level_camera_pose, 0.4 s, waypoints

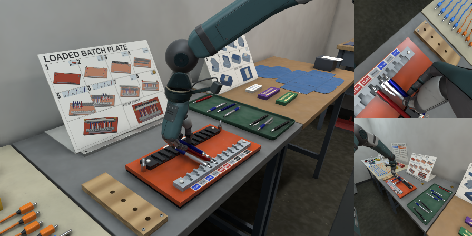R 41 379 654, 37 82 44, -57 58 -58, 0, tips 16 35 125, 16 57 126, 7 43 69. Base. Camera 460, 2 42 91, 100 -5 0
R510595414537582544443558442000t500500500i500500500m500500500 B500500500

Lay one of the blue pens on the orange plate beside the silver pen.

R508598411537582545444558441000t500504499i501497499
